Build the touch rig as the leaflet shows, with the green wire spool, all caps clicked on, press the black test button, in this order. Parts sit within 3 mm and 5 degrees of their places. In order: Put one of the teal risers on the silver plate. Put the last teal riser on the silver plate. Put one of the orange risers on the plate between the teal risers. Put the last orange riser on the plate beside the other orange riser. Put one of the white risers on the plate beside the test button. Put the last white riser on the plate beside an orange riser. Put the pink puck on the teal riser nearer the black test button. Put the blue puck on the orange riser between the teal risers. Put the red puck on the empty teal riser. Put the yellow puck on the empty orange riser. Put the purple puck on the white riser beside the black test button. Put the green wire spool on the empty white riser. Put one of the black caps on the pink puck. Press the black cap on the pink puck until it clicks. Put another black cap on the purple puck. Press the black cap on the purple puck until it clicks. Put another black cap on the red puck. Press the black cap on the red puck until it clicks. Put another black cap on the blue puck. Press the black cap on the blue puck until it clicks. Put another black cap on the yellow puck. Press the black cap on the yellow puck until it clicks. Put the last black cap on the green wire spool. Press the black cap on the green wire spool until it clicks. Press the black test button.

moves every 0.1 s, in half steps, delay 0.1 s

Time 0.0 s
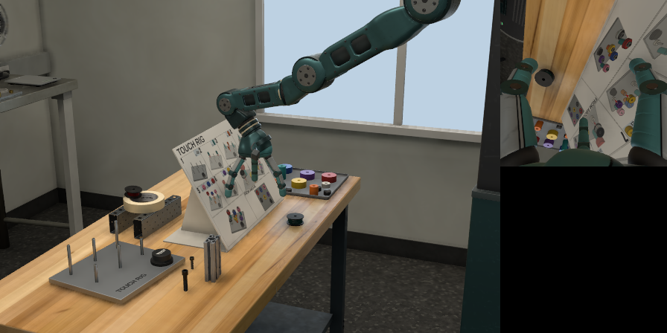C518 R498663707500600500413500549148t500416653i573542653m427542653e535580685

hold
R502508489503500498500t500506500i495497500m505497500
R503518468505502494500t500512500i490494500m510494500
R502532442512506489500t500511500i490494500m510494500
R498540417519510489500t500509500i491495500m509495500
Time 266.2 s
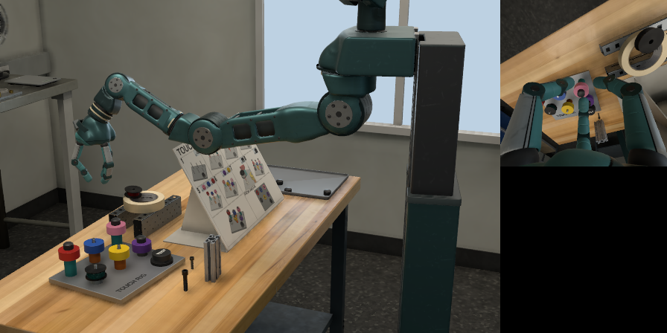C518 R397646683500600500598500520035t500474652i523513652m478513652e471613665

R502500504 B500500455
R503500507 B500500443
B500500435
B500500430
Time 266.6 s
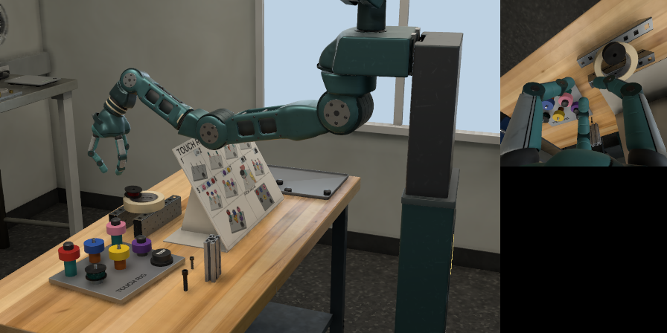C518 R405646705500600500600500508035t500474652i523513652m478513652e477613677

B500500427
B500500427
B500500430
B500500437
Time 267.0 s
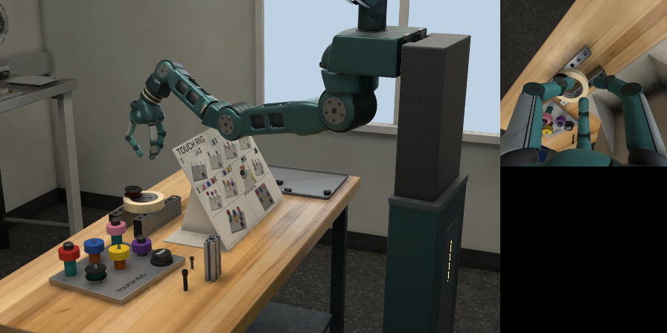C518 R426646739500600500599500486035t500474652i523513652m478513652e489613695

B500500446
B500500456
B500500469
R498500498 B500500484
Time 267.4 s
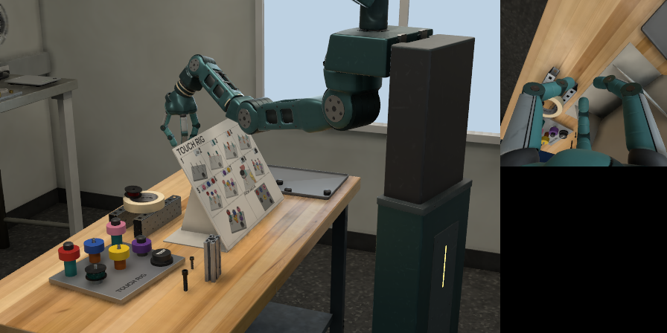C518 R446646761500600500595500470035t500474652i523513652m478513652e501613708

R496500496
hold
hold
hold
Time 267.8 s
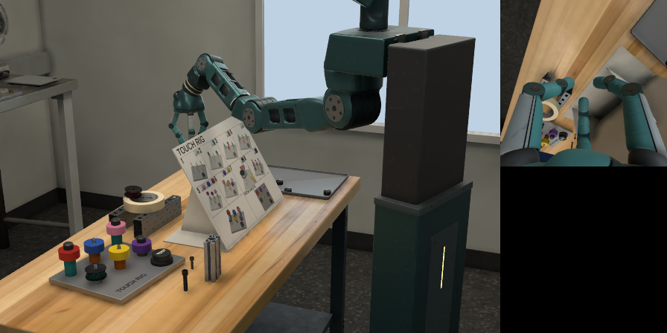C518 R450646764500600500594500467035t500474652i523513652m478513652e503613709

hold
R511498519500504500500
R522498539502508502500
R537498562506514504500
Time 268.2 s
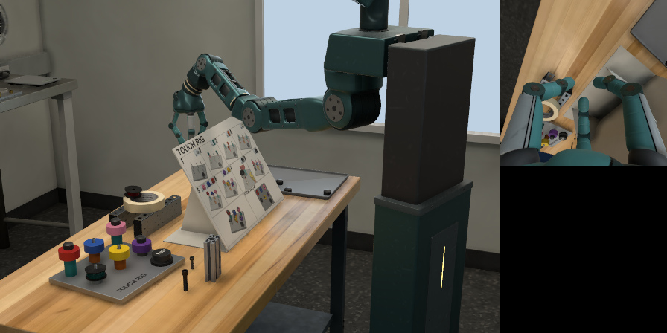C518 R450646765500600500594500466035t500474652i523513652m478513652e504612710

R546500578508518506500
R554502587512522509500
R560504587514522509500
R562506585514524509500
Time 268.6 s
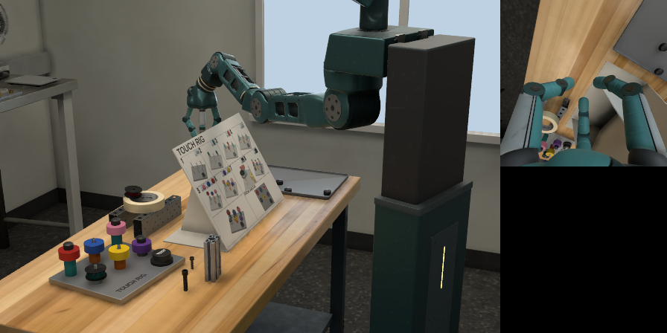C518 R459646781496600505589506454035t500474652i523513652m478513652e510608715

R564506581514524509500
R570514575514524509500
R575522568510522506500
R582534550506520502500
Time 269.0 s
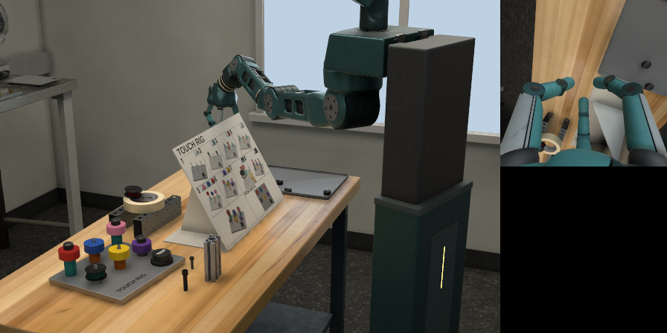C518 R474647799491598516579517441035t500474652i523513652m478513652e519607720

R585542530502516500500
R586554506494508496500
R585554488490502494500
R583554476486498493500
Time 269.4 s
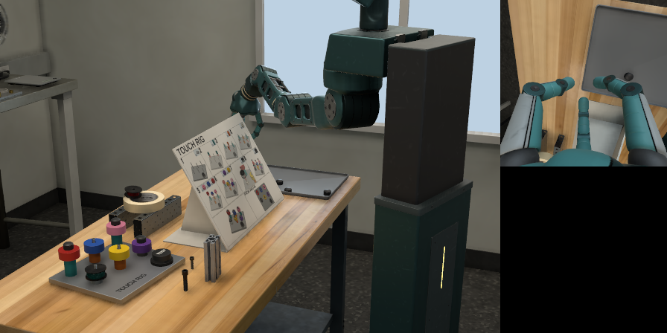C518 R492657806493598517571517432035t500474652i523513652m478513652e528614722

R584552468484496493500
R584548466482496493500
R580546466482496493500
R559540475488496495500
